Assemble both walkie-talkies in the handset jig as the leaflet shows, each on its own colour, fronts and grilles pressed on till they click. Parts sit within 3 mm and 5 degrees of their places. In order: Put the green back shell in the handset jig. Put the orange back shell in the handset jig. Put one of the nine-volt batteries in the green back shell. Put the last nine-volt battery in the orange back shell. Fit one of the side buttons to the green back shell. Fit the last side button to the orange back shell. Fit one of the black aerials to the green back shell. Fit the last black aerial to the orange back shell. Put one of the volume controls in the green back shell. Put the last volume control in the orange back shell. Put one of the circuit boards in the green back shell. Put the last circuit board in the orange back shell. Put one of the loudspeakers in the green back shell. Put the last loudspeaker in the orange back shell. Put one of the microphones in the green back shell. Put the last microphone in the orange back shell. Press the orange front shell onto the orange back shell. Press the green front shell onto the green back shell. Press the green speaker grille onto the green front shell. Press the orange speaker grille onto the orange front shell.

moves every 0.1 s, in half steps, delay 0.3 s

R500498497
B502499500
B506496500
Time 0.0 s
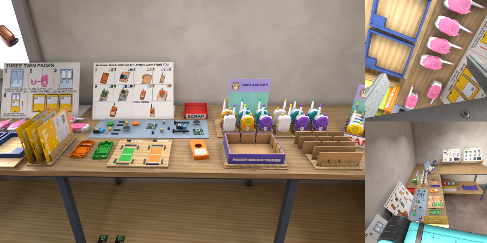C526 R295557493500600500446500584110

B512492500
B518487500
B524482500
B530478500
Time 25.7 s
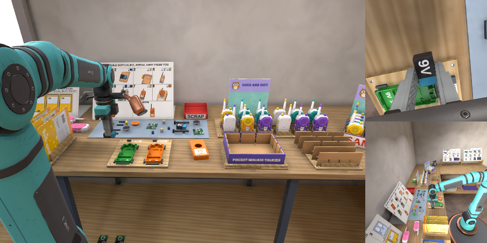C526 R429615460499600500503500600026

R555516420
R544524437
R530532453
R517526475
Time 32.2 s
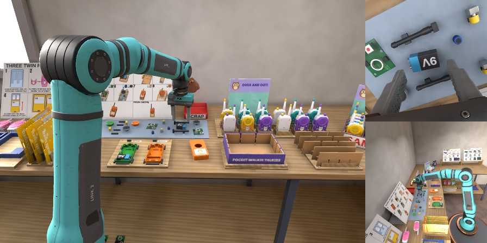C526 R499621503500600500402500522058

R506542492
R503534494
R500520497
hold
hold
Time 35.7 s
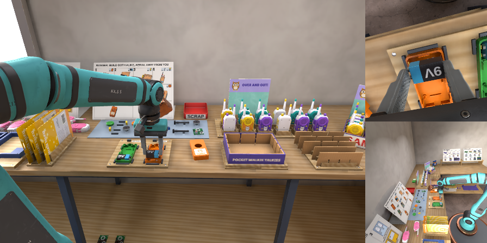C526 R474622435500600500400500504048

R499504499
R499510499
R499516499
R499516499
R499516499
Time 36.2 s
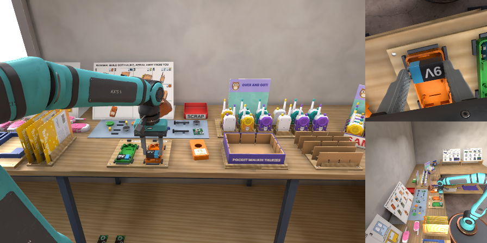C526 R474622435500600500400500504048

R499514499501500499500
R499510499
hold
hold
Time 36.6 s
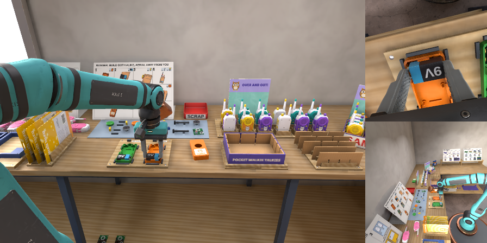C526 R474626435500600500400500504048

hold
R500498497500500500515
R500498497500500500504
hold
hold
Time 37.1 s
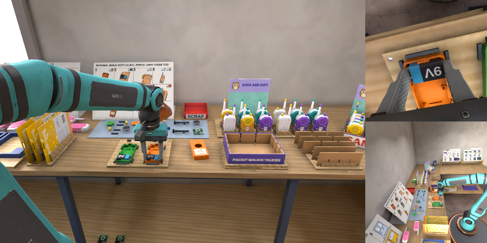C526 R474627435500600501400500504048

hold
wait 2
R499478499
R496460504500500500496
R474446525500498500500
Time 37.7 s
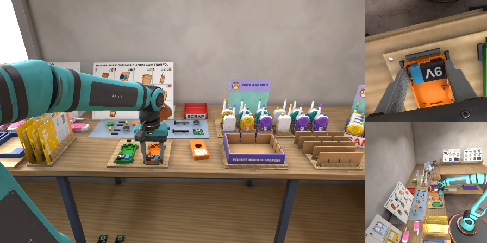C526 R474627435500600501400500504052

R452448551500494500496
R430460575500490500500
R421472587500490500496
R413486594500490500500
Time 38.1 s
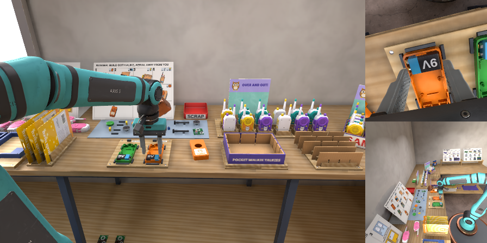C526 R472621437500600501400500503044

R411494594499490501496
R409496596500488503500
R411498594501488501496
R412498596501488501500
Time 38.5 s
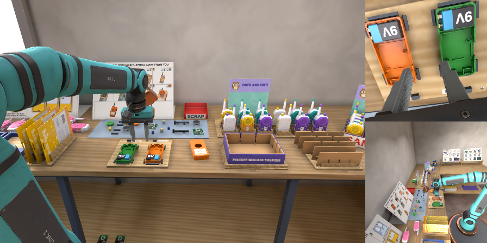C526 R459616452501600500400501497036

R412500596501490501496
R412500596500490503500
R412500593501490501496
R413502592501490501500
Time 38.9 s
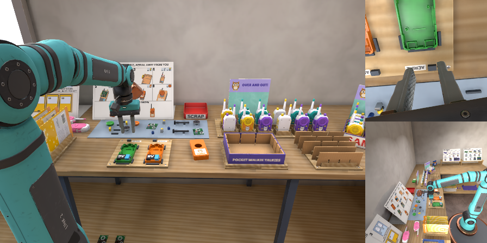C526 R444616468501600500401501490028

R416504589501490501496
R421510585501490501500
R426516579501490501500
R439526563501492501500
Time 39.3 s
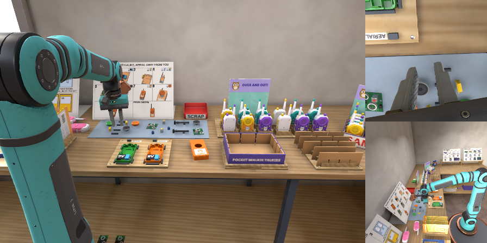C526 R429616484501600500401501484020

R456530547
R474524525
R489510511500498500503
hold
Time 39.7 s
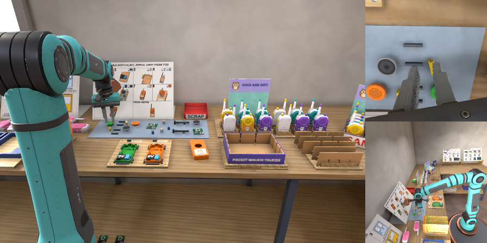C526 R417620497500600500402500479020

R499498499500500500496
R500498497
hold
hold
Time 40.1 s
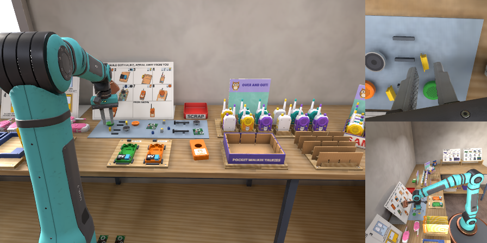C526 R415622500500600500403500478023

hold
R500516497
R501532499
R501540499500502500500
R501532499
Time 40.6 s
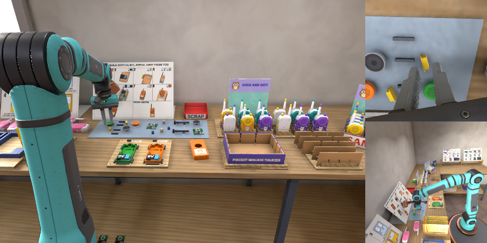C526 R415622500500600500402500478019

R500518497
R500508497
hold
R500498497501500501481
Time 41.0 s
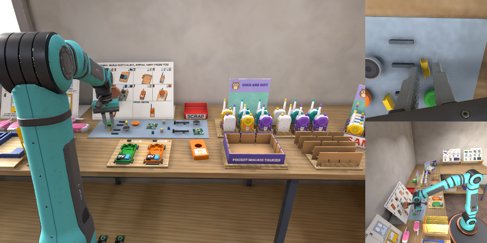C526 R415628500500600500402500479019

hold
hold
hold
hold
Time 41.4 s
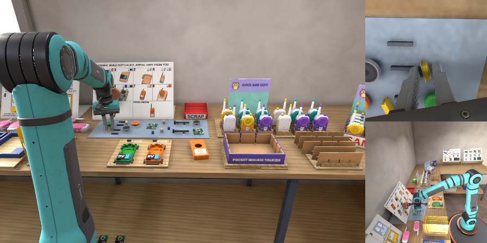C526 R415629500500600500402500479011

hold
R499484499
R501468493
R513444470500504500500
R527430439500508500500
R543436407500512500500
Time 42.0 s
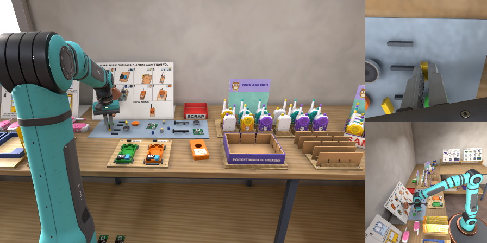C526 R415629500499600500402499479008

R553454386500514500500
R558476374499516499500
R560490373499518499500
R558498374499518499500
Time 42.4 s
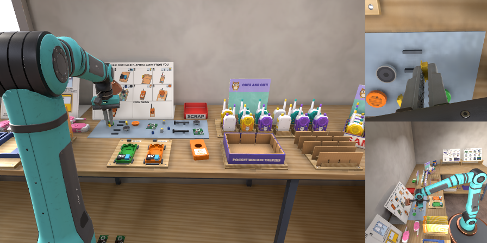C526 R419619492499600500402499483008

R556504380500516500500
R551508387500516500500
R548516398500514500500
R538526420499512499500
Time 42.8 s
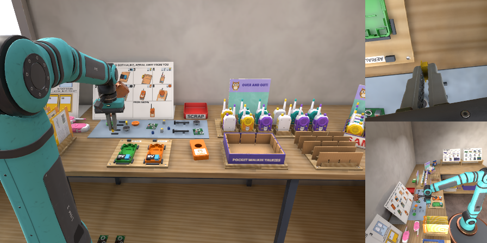C526 R429617471499600500400499493008

R527534442
R514526469500504497500
R506514486
hold
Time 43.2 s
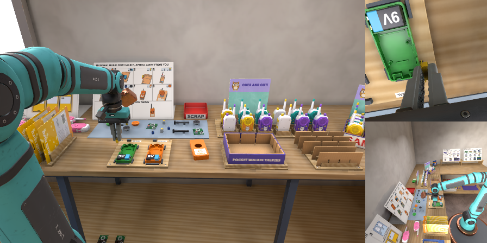C526 R438619454498600500400498501008

hold
hold
R499506499
R500516497499500501500
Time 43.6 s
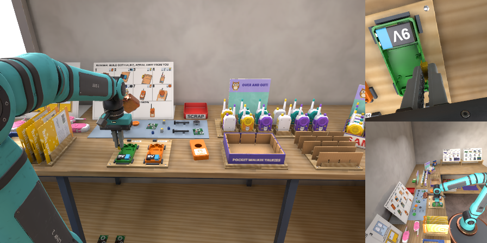C526 R440623450500600500400500503008

R499522499
R497520500
hold
hold
R499512499
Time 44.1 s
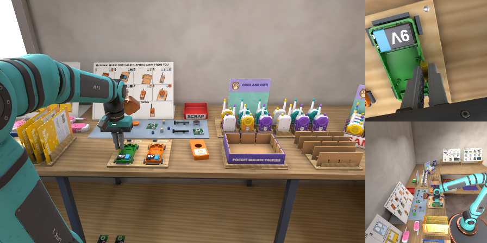C526 R440625450499600499400499503008

hold
hold
hold
hold
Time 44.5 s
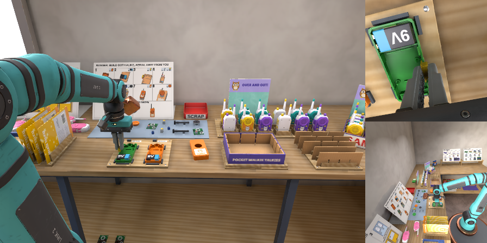C526 R440625450499600499400499503008

R500506500499500499500
R501502501
R501500501
R499500501500500500500
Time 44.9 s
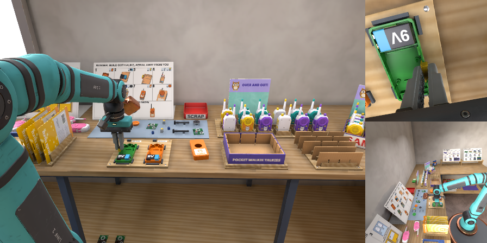C526 R440625450499600499400499503008

R496498499
R494496497
R497498494
R500498494
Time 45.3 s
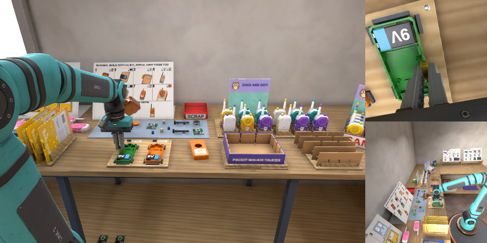C526 R440626450500600498400500503008

R503498494
R504498499
R504498501
R501498504
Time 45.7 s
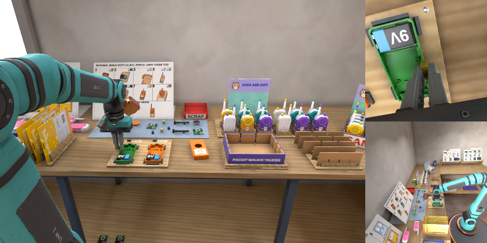C526 R440626449499600498400500503008

R497498503
R493498501
R493498499
R493498496
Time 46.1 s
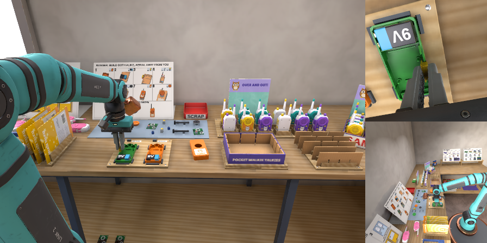C526 R440626450499600498400499503008

R497500497
R500502497
R500504497
R500506497
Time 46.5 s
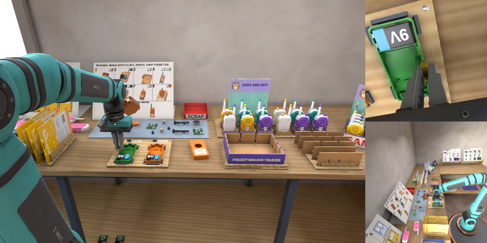C526 R439626450500600498400500503008

hold
R499502499
hold
hold
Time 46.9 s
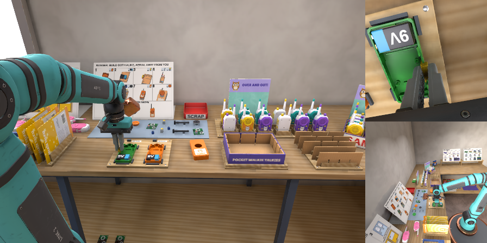C526 R439627450499600498400500503008

R499498499500500500515
R499498499500500500504
hold
hold
hold
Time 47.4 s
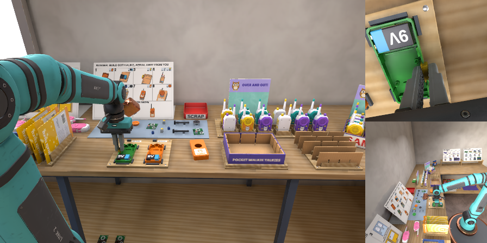C526 R439627450500600498400500503020

hold
hold
hold
hold
hold
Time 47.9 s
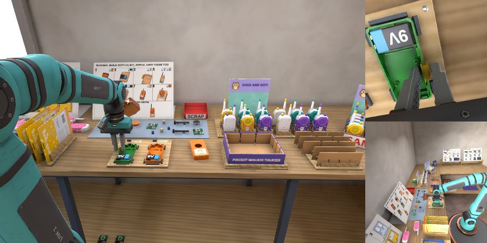C526 R439627450499600498400500503012

R500480497
R499460501500504500500
R496444518500524500500
R494442540500548500500
R491458557500570500500
R491474565500580500505
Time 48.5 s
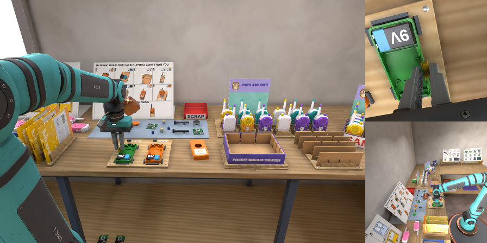C526 R439624450499600498400500504012

R490486566501586499500
R491492568501586499500
R491496568501586499500
R491498568500586500500
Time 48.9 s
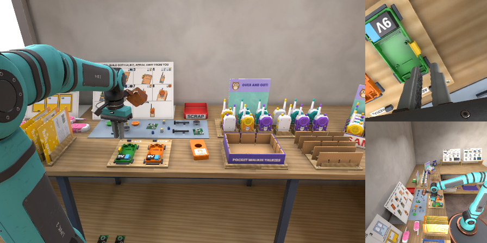C526 R438617458499600499407499537017

R490500569500586500500
R491498568500584500503
R491498568500584497500
R490498566500584497496
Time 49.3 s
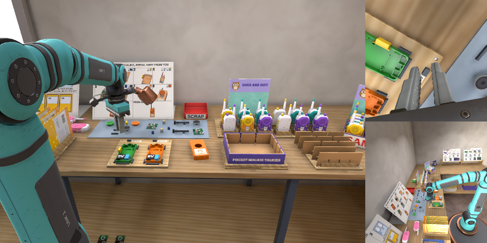C526 R437616470499600500438500578017

R490498566500586500500
R491498568500586500500
R491496568500586500500
R490498569500586500500
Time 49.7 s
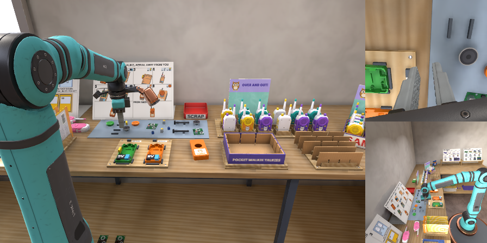C526 R435616482500600500484500599016

R490498566500586500500
R490498566500584500505
R491500565500584500500
R491502565500582500500
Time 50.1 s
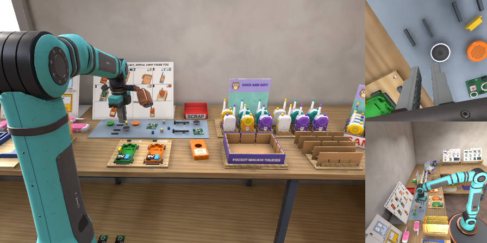C526 R434616494500600500535500594016

R491508562500580500500
R493512558500574500500
R494524548500562500500
R496530535500546500503
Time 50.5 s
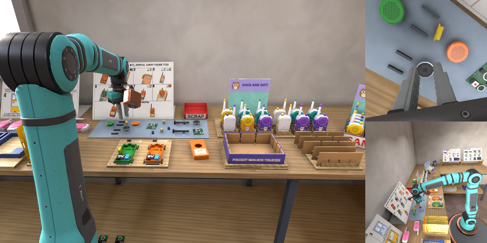C526 R432617506500600500576500565021

R497526520500528500500
hold
R499500501501504501495
R499496499
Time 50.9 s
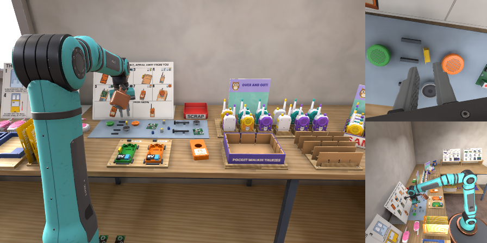C526 R431620515500600499595500531021

hold
hold
hold
R503516497
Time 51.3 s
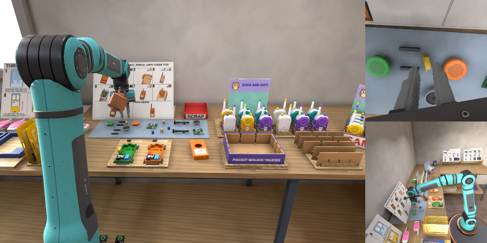C526 R431622516500600500597500525019

R503532497501502499500
R503540497
R500532497
R500518497
hold
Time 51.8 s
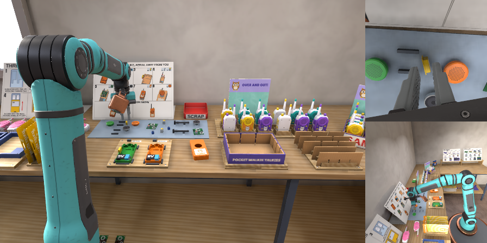C526 R431626516500600500597500525019

hold
R500498497500500500481
hold
hold
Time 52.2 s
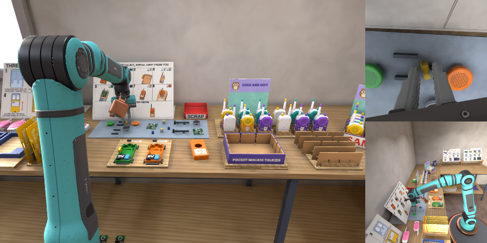C526 R431629516500600500597500525019

hold
hold
hold
R499484499
R501468496500496500500
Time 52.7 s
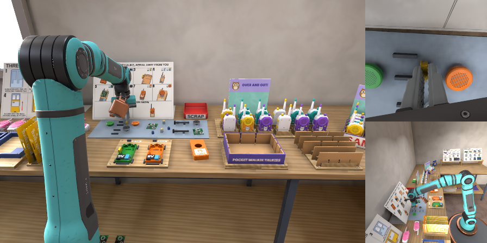C526 R432629516500600500597500525008

R509442480500478500500
R520430460500456500500
R528436441500434500500
R534456429500420500500
R536478428500414500500
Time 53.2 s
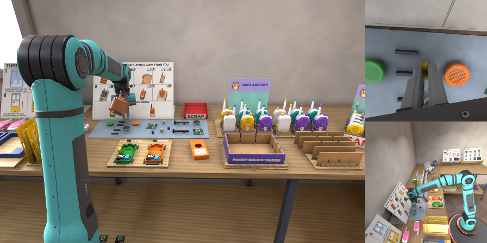C526 R432625516500600500596500528008

R537488427500412500500
R538494425501412499500
R537496424501410499500
R537496424501410499500
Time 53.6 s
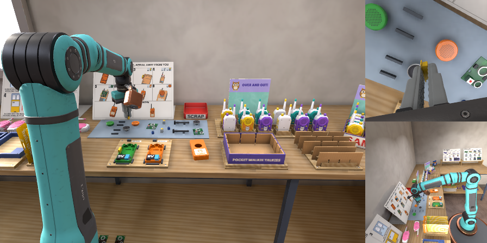C526 R437617505500600500575500566008

R537496424500410500500
R537498424499412499500
R538498425501412499500
R538498425501412499500
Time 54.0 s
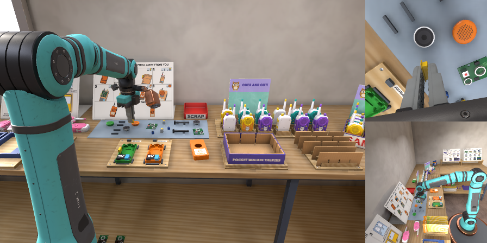C526 R444617493499600500531500595008

R538498425501410499500
R537496424500410500500
R537496424500410500500
R537498424500412500500
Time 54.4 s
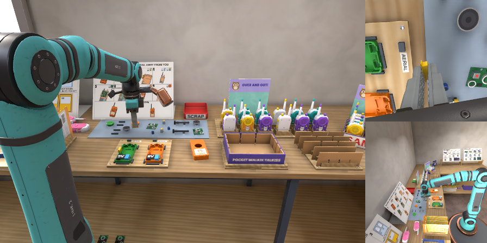C526 R450617480499600500479500598008

R538498425501412499500
R536500428501416499500
R536502431500418500500
R531508435500424500500
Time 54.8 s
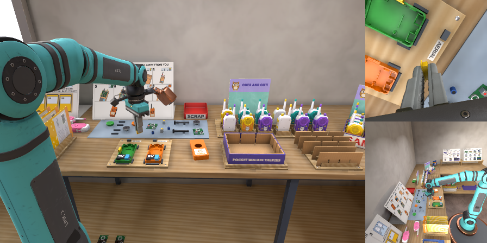C526 R457617468499600500432500573008

R530514439500430500500
R524526451500444500500
R517532463500458500500
R510528479499476499500
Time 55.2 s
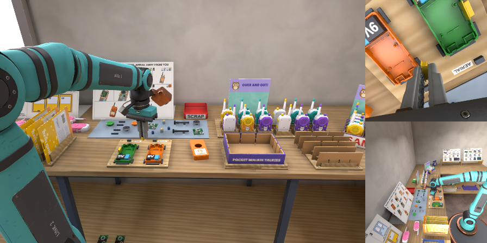C526 R463617456499600500405499532008

hold
hold
hold
R500506500
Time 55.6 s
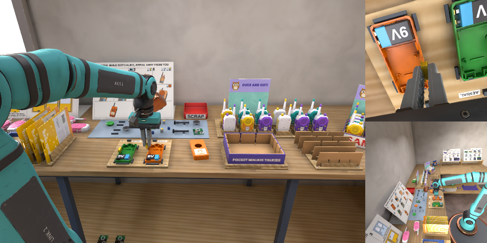C526 R467622449499600500400499504008

R500512500499500501500
R500516500
R500512500
R499510499
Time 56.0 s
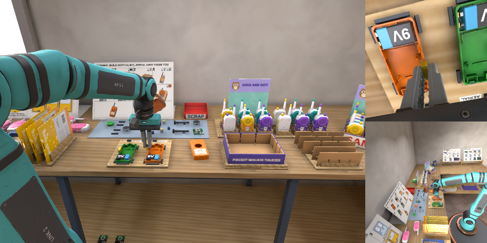C526 R467624449500600499400500503008

R497514497
hold
hold
hold
